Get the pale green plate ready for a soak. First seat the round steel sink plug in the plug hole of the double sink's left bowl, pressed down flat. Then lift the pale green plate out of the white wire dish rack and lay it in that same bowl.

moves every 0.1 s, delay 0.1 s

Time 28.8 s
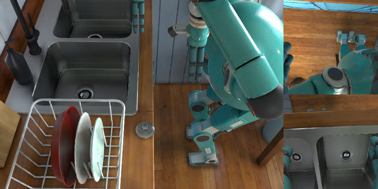C554 R496672463500600500498500400126t500425646i512574647m488574647e513648527 L538662397500600500502500600126t500575645i512426647m488426647e573638340

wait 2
L499500499500498500500
L498500498500496501500
L497501496500494501500
L497502495501491501500e505501498
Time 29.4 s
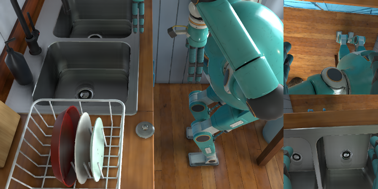C554 R496672463500600500498500400126t500425646i512574647m488574647e513648527 L538662396499600500498500600126t500575645i512426647m488426647e573639340

L496502493501488502500e507501498
L495502492501486502500e507502497
L493503491501483502500e506503496
L492503489501481502500e507504495
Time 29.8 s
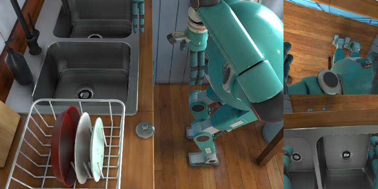C554 R496672463500600500498500400126t500425646i512574647m488574647e513648527 L536663393497600501480498598126t500575645i512426647m488426647e576639339

L492504487502479502500e507506495
L492504486503478502500e508507494
L491505486503476503500e508507494
L491506485503475502500e508507493
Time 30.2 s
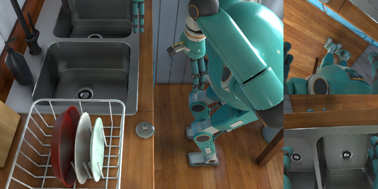C554 R496672463500600500498500400126t500425646i512574647m488574647e513648527 L532665388493600503450493586126t500575645i512426647m488426647e579642337

L491507484503474502500e507508493
L490507484504473502500e507509493
L489509484505472501500e506510493
L490510483505472500500e505511493
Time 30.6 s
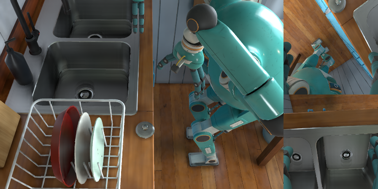C554 R496672463500600500498500400126t500425646i512574647m488574647e513647527 L528668381489599506420487559126t500575645i512426647m488426647e582646333

L490511484505473500500e504512493
L489511485505473500500e503512493
L489512487506473500500e502511493
L490513488506473499500e501512493
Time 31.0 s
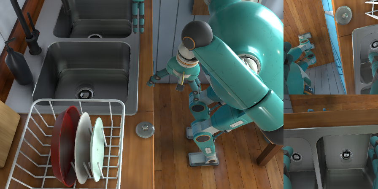C554 R496672463500600500498500400126t500425646i512574647m488574647e513648527 L523672374486599509404484521126t500575645i512426647m488426647e583651330

L490514489506474499500e499512494
L490514490505476498500e498512494
L490513492505477498500e497511495
L490514494505478498500e496511495
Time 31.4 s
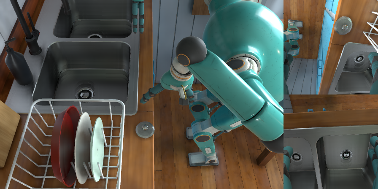C554 R496672463500600500498500400126t500425646i512574647m488574647e513647527 L518678370484598512403486482126t500575645i512426647m488426647e583656328

L491514495505479498500e496510496
L492513496504480497500e496507497
L492512497504482497500e495508497
L492511499504484498500e495508497
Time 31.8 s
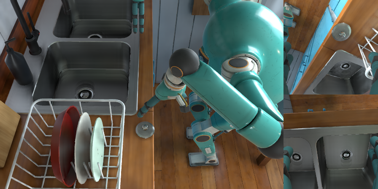C554 R496672463500600500498500400126t500425646i512574647m488574647e513648527 L515684368484598514412492452126t500575645i512426647m488426647e582660326

L493510499503485498500e495506498
L494509500502487498500e496505498
L495508500502488498500e496504499
L496507500502490498500e497504499
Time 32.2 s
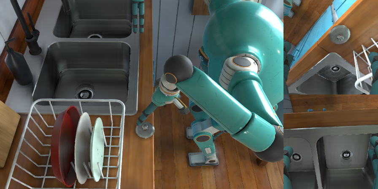C554 R496672463500600500498500400126t500425646i512574647m488574647e513647527 L512688368484597515424497435126t500575645i512426647m488426647e580663325

L496506500502492499500e497504499
L497505500501494499500
L498504501500495499500
hold
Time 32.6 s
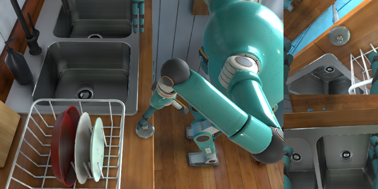C554 R496672463500600500498500400126t500425646i512574647m488574647e513647527 L510691368484597516432501426126t500575645i512426647m488426647e578664324

L499500500500499500500
hold
L500500500
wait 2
L497507499t500492500i500509500m500509500
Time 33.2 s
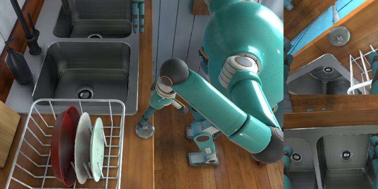C554 R496672463500600500498500400126t500425646i512574647m488574647e513648527 L510691368484598515434501425126t500575645i512426647m488426647e578664324

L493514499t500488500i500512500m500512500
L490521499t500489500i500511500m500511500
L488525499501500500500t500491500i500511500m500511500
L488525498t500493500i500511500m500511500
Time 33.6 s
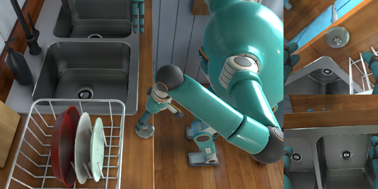C554 R496672463500600500498500400126t500425646i512574647m488574647e513647527 L506698368484598515434501425107t500563646i512439647m488439647e578664324

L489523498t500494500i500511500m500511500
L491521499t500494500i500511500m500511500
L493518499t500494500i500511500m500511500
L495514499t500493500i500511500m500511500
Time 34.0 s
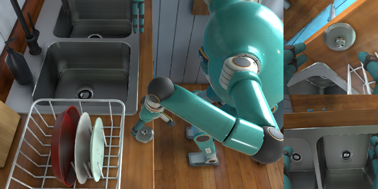C554 R496672463500600500498500400126t500425646i512574647m488574647e513647527 L502708367484597516434502425086t500555646i512452647m488452647e577664324

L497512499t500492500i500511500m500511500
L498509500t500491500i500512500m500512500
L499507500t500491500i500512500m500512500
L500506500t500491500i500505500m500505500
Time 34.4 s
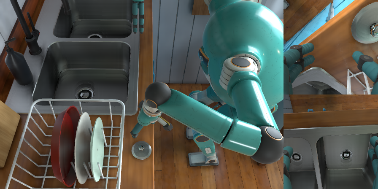C554 R496672463500600500498500400126t500425646i512574647m488574647e513647527 L501712367484597516434502425063t500545646i512466647m488466647e576664324

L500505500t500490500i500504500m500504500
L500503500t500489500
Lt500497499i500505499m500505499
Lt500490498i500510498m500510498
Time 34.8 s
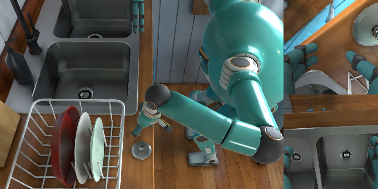C554 R496672463500600500498500400126t500425646i512574647m488574647e513647527 L501714367484597516434502425045t500533646i512471647m488471647e576664324

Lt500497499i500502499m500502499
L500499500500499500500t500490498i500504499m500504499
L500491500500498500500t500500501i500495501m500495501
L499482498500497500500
